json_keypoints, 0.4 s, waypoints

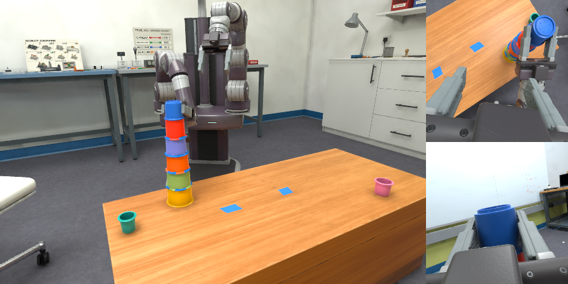R 583 13 333, 94 2 35, 2 -100 0, 55. L 460 128 452, 49 -7 -87, -14 -99 0, 84. Base. Camera 1376 258 486, -94 -14 -31, -14 99 -2
{"right": {"points": [470.8, 10.7, 291.3, 582.5, 50.2, 333.2, 583.9, -24.3, 333.4]}, "left": {"points": [401.2, 136.5, 556.6, 452.6, 76.3, 452.5, 467.2, 179.3, 452.2]}, "base": [0.0, 0.0, 0.000]}

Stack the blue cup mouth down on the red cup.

{"right": {"points": [470.8, 11.4, 290.8, 582.2, 62.1, 333.3, 584.0, -35.4, 333.2]}, "left": {"points": [401.2, 136.5, 556.6, 452.6, 76.4, 452.5, 467.2, 179.4, 452.2]}}
